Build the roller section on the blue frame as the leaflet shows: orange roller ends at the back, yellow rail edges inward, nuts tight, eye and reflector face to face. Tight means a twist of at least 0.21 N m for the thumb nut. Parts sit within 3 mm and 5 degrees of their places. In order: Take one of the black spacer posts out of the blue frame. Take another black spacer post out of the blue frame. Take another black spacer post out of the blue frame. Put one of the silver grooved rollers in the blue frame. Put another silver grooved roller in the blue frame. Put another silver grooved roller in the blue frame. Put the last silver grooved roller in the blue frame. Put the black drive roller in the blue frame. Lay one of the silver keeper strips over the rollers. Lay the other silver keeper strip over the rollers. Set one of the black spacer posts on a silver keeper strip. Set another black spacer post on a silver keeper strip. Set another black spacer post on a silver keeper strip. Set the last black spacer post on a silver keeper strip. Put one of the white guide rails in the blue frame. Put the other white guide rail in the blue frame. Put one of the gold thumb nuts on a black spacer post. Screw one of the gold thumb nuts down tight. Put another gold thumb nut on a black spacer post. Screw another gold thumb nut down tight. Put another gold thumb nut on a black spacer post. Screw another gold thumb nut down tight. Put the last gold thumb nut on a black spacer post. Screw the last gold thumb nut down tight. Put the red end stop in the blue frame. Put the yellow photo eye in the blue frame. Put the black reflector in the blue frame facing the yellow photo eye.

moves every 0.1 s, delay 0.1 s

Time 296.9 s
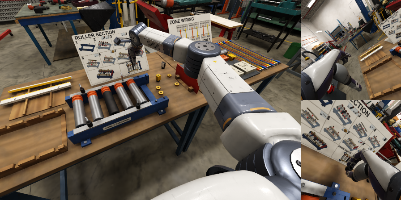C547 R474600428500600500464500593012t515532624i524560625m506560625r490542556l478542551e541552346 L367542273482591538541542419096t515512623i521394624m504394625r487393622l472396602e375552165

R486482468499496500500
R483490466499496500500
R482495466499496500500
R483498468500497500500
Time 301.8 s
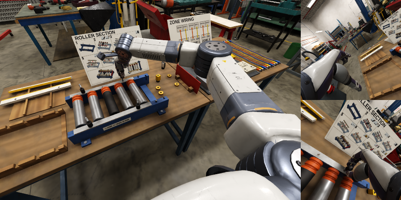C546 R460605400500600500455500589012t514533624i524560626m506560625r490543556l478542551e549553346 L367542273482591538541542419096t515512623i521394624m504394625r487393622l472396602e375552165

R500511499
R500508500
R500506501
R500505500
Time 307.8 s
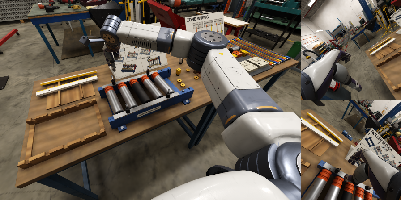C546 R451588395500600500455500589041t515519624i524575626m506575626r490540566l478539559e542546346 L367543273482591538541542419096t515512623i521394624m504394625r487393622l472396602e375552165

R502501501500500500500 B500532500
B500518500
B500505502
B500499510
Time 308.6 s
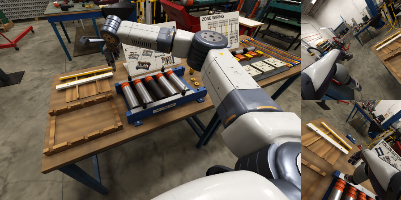C547 R451588395500600499455500589041t515519624i524575626m506575626r490540566l478539559e543546344 L367543273482591538541542419096t515512623i521394624m504394625r487393622l472396602e374552167

B500500564
B500500571
B500500574
B500500578
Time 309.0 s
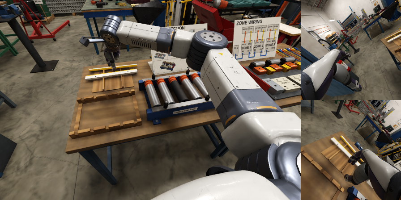C547 R451588395500600500455500589041t515519624i524575626m506575626r490540566l478539559e541546345 L367543273482591538541542419096t515512623i521394624m504394625r487393622l472396602e375552165

B500500579
B500500578
B500500576
B500500571
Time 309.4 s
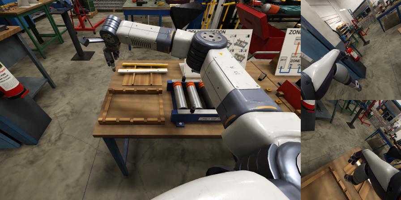C546 R451588395500600499455501589041t515519624i524575626m506575626r490540566l478539559e542546345 L367543273482591538541542419096t515512623i521394624m504394625r487393622l472396602e375552165

B500500564
B500500555
B500500547
B500500536
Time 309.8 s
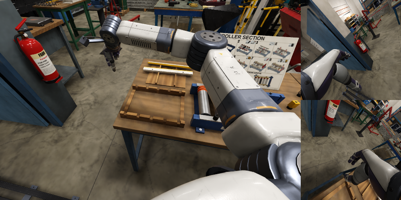C546 R451588395500600500455500589041t515519624i524575626m506575626r490540566l478539559e544546345 L367543273482591538541542419096t515512623i521394624m504394625r487393622l472396602e374552167

B500500525
B500500512
hold
hold
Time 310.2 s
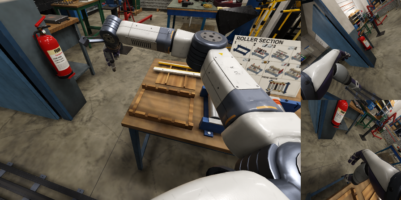C546 R451588395500600500455500589041t515519624i524575626m506575626r490540566l478539559e542546346 L367543273482591538541542419096t515512623i521394624m504394625r487393622l472396602e375552165

hold
hold
hold
R505501503500501500500
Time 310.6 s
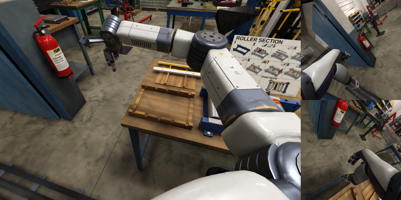C547 R451588395500600500455500589041t515519624i524575626m506575626r490540566l478539559e541546345 L367543273482591538541542419096t515512623i521394624m504394625r487393622l472396602e375552165

R512503507500503500500i500501500m500501500
R520504510500504500500
R524505511500505500500t500499500
R530506514500506500500
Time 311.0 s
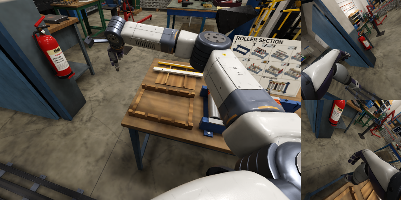C547 R457590398500600500459500591042t515519624i524575626m506576626r490540566l478539559e544546346 L367543273482591538541542419096t515512623i521394624m504394625r487393622l472396602e375552165

R534507517500507500500
R540508520500509500500e526502499
R545509522500509500500t500499500i500501500m500501500 Le500500500
R548509523500510500500
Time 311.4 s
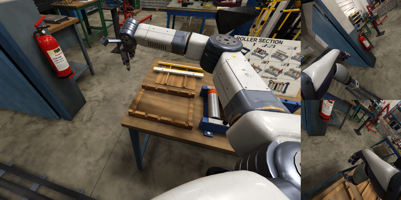C547 R471593405500600500469500595043t515518624i524576626m506576626r490540566l478539559e553549346 L367543273482591538541542419096t515512623i521394624m504394625r487393622l472396602e375553164

R549510524500510500500e527504496
R546508524500510500500
R546509523500509500500t501499500i500501500m500501500
R546509523500510500500
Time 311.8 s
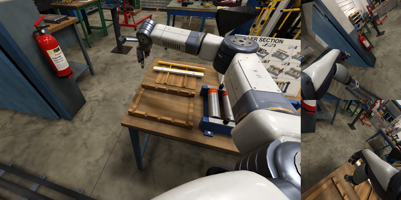C547 R490595414499600500482500598044t514517624i524576626m506577626r490540566l478539559e564549344 L367542273482591538541542419096t515512623i521394624m504394625r487393622l472396602e375552165

R546509524500510500500t500498500
R545509523500510500500t500499500e515501496
R545510522500509499500t500499500i500501500m500501500
R546510522500510499500
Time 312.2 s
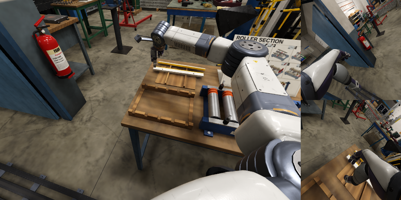C547 R508599423499600500495500600046t515516624i524577626m506578626r490540566l478539559e571551343 L367542273482591538541542419096t515512623i521394624m504394625r487393622l472396602e375553165

R546510521500510500500t500499500
R546509523501510500500i500501500
R545509524501509500500t500499500m500501500
R543513524500509500500e499503500
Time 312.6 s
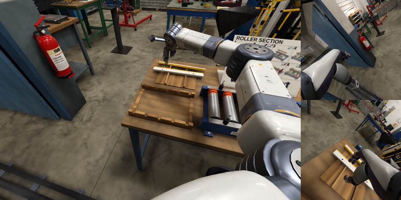C546 R526603432500600500508500600048t515515624i524578626m506578626r490540566l478539559e576553341 L367543273482591538541542419096t515512623i521394624m504394625r487393622l472396602e375552165

R540516524500509500500 Le500499500
R534523520500509500500e492508502
R527529515501507499500
R519528511501505499500
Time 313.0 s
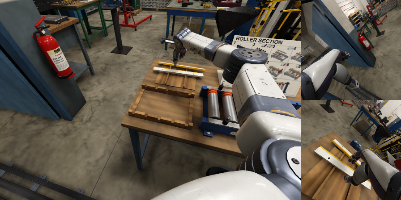C546 R541611441499600499520501598049t515515624i524579626m506579626r490540566l478539559e574557342 L367543273482591538541542419096t515512623i521394624m504394625r487393622l472396602e375553164

R516529507501503499500
R511524505500503500500
R507519504
R503513503
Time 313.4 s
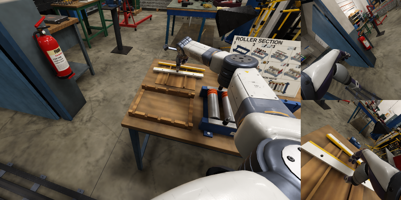C546 R547622443500600500525500597049t515515624i524579626m506579626r490540566l478539559e571562342 L367543273482591538541542419096t515512623i521394624m504394625r487393622l472396602e375553164

R502508502
hold
hold
R500500500
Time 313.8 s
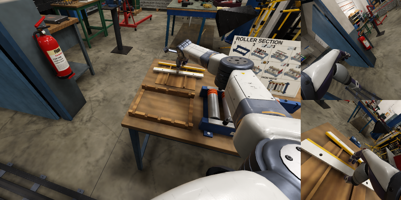C546 R548625444500600500525500597049t515515624i524579626m506579626r490540566l478539559e569564343 L367544273482591538541542419096t515512623i521394624m504394625r487393622l472396602e375553164

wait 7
R500502500
R500503500500501500500
R500506500
R501508500m500499500
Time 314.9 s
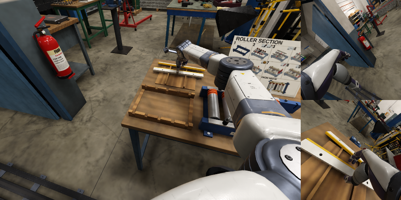C546 R548626444500600500526500597049t515515624i524579626m506579626r490540566l478539559e569564343 L367544273482591538541542419096t515512623i521394624m504394625r487393622l472396602e375553164

R501508500
R501507500
R500505500
R500504500
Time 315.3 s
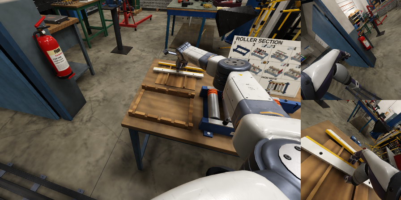C546 R548629444500600500526500597048t515515624i524579626m506578626r490540566l478539559e568565342 L367544273482591538541542419096t515512623i521394624m504394625r487393622l472396602e375553164

R500502500
hold
hold
Rt500505500i500494500m500494500
hold
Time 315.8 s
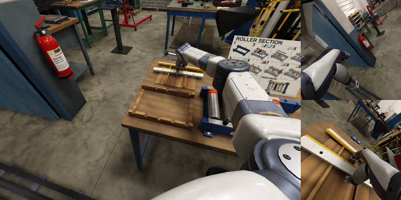C546 R548630444500600500526500597048t515515624i524579626m506578626r490540566l478539559e568566343 L367544273482591538541542419096t515512623i521394624m504394625r487393622l472396602e375553164

Rt500505500i500494500m500494500
Rt500504500i500495500m500495500
Rt500504500i500496500
Rt500504500m500499500
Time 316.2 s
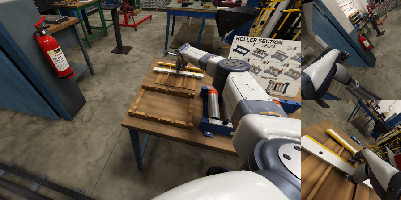C546 R548630444500600500526500597036t515520624i524571626m506571626r490540566l478539559e568566342 L367544273482591538541542419096t515512623i521394624m504394625r487393622l472396602e375553164

Rt500508499i500496499m500496498r500500499
Rt501516497i499492498m500492497r500500497l501501498
Rt502522494i499489497m500489496
Rt502520494r500500497l501501497
Rt502521495i499488498m500489497r500500497
Rt501519495i498489497l500500498
Rr500500497l500500498
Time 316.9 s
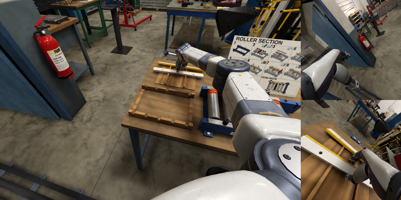C547 R548630444500600500526500597033t515522624i524570625m507570625r490540562l479540556e568566342 L367544273482591538541542419096t515512623i521394624m504394625r487393622l472396602e375553164

R500500500t501518496i499490498m499491497l500500498
Rt501515497i499492499m499492498r500501497l500501498
R500498500t501514497m499493498l500501498
R500497500i499493498r500501498l500501498
R500496500t501512498i499494498m500494498r500501498l500501498
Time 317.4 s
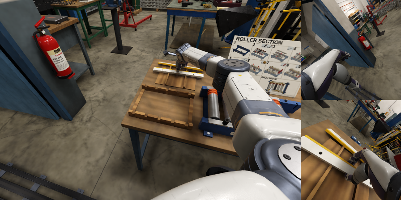C546 R548630444500600500526500597033t515521624i524569626m506570626r490541558l478541553e568566343 L367544273482591538541542419096t515512623i521394624m504394625r487393622l472396602e375553164

R500495500t501511498
R500494500t501510498m500495498r499501499
R500494499t501513498m500494498r499501499
R500495499t501515497i500493499m500493498
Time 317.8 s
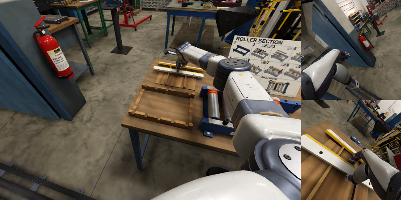C547 R548628444500600500526500597033t515521624i523569625m506569626r490542556l478542551e568565342 L367544273482591538541542419096t515512623i521394624m504394625r487393622l472396602e375553164

R500496499t502517496i500492498
R499497499r500501500
R499497499t501515497
Rt501514497
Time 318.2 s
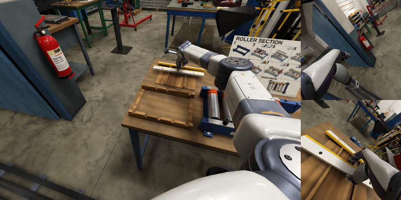C547 R548626444500600500526500597033t515521624i524569625m507570626r490543556l478542551e569565342 L367544273482591538541542419096t515512623i521394624m504394625r487393622l472396602e375553164

hold
hold
hold
hold
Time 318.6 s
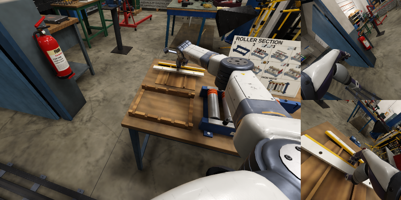C547 R548626444500600500526500597033t515521624i524569625m507570626r490543556l478542551e570564342 L367544273482591538541542419096t515512623i521394624m504394625r487393622l472396602e375553164

hold
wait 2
R500496499 Le498506504
R500492499
R500487498
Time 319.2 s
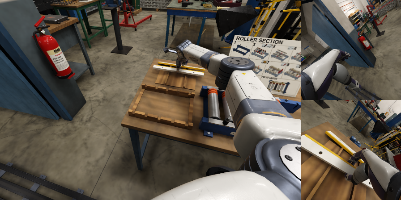C546 R548624444500600500526500597033t515521624i524569625m507570626r490543556l478542551e570563342 L367542273482591538541542419096t515512623i521394624m504394625r487393622l472396602e375552165

R499482497
R497481495500499500500
R496478493
R493475491500498500500
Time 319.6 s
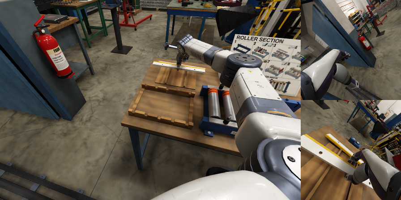C547 R547617442500600500525500597033t515521624i524569625m507570626r490543556l478542551e573561342 L367542273482591538541542419096t515512623i521394624m504394625r487393622l472396602e374552165

R491473488500497500500
R485473482500496500500
R481475477500496500500
R477480472500495500500e517490493
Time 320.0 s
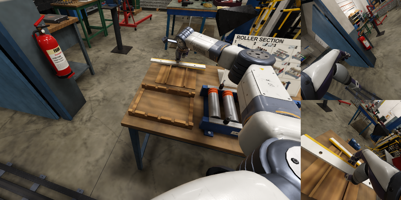C547 R544608438500600500522500598033t515521624i524569625m507570626r490543556l478542551e579557340 L367542273482591538541542419096t515512623i521394624m504394625r487393622l472396602e375552165

R475487469499494500500
R473491466499493500500
R472493466499493501500
R471493467500493501500
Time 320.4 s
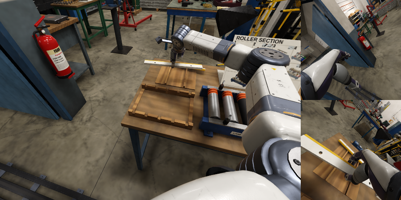C547 R533603424500600500513500599033t515521624i524569625m507570626r490543556l478542551e585555337 L367543273482591538541542419096t515512623i521394624m504394625r487393622l472396602e375552165

R471494468500493500500e505496497
R471495467499493500500 Le499502502
R471496467499494500500t502515497e501496499
R472498467499494500500 Le498506503
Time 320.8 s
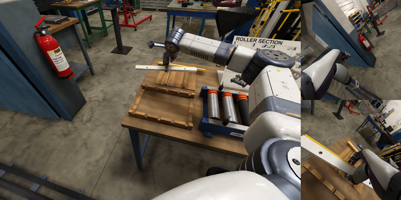C546 R521601411500600500504500600033t515521624i524569625m507570626r490543556l478542551e587554336 L367543273482591538541542419096t515512623i521394624m504394625r487393622l472396602e375552165

R471494468500493500500e498493501
R473497467499493500500 Le498506503
R473492468500493500500e496493502
R473495467499493500500 Le499504502
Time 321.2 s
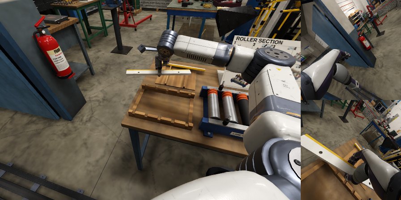C546 R511600400500600501496499600033t516521624i524569625m507569626r490543556l478542551e587554336 L367543273482591538541542419096t515512623i521394624m504394625r487393622l472396602e375553165

R471493467500493500500e491494504
R470495466499493500500
R469494466500494500500
R471495466500494500500
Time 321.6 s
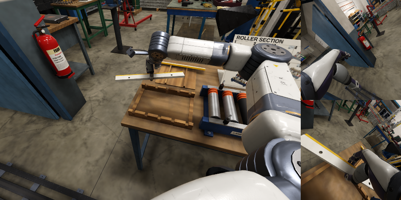C547 R499596385500600500486500599033t516521624i524569625m507569626r490543556l478542551e584552338 L367542273482591538541542419096t515512623i521394624m504394625r487393622l472396602e375553165

R474495466500493500500
R474496467499493500500e486495506
R474496468499493500500 Le500500500
R472496468499493500500
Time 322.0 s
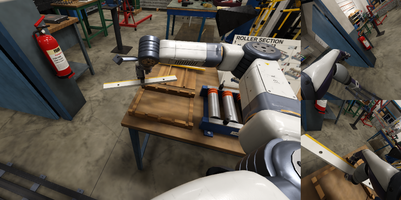C547 R488596372500600500477500597033t516521624i524569625m507569626r490543556l478542551e578552340 L367543273482591538541542419096t515512623i521394624m504394625r487393622l472396602e375553165

R471496468500494500500e477496507
R470494468500494500500t501514497i498493499 Le500500500
R472494467500493500500
R474494467499493500500
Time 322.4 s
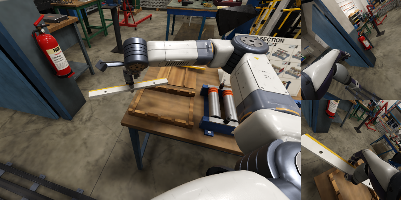C547 R477593359500600500468500595033t516521624i524569626m506569626r490543556l478542551e570549343 L367542273482591538541542419096t515512623i521394624m504394625r487393622l472396602e374553166

R476497468499494500500
R477496472500495500500i500493498
R478495476500495500500t501513498
R482495480500496500500t501512498m500494498
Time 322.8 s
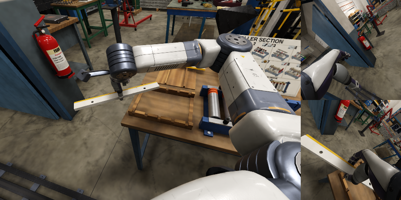C547 R467591347500600500461500592033t516521624i524569626m506569626r490543556l478542551e559548345 L367542273482591538541542419096t515512623i521394624m504394625r487393622l472396602e375553165

R485496483500497500500i499494499
R488497486500497501500
R490497489500497500500t501514497
R492498491
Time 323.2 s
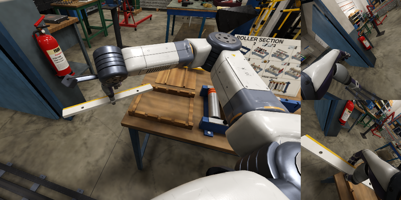C546 R461590340500600500456500590033t516521625i524569626m507569626r490543556l478542551e552547346 L367542273482591538541542419096t515512623i521394624m504394625r487393622l472396602e375553165

R494499493500499500500t500513498
R497499496t500512498
hold
Rt500511498m499495498
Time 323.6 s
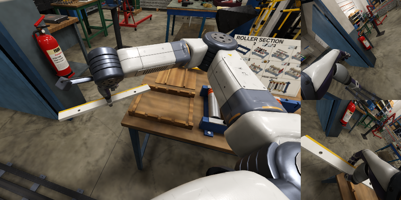C546 R459590338500600500455500589033t516521625i524569626m507569626r490543556l478542551e549547346 L367542273482591538541542419096t515512623i521394624m504394625r487393622l472396602e375553165

R500500500i500495499
Rt500510498
B498498500
Rt501511498 B491491500
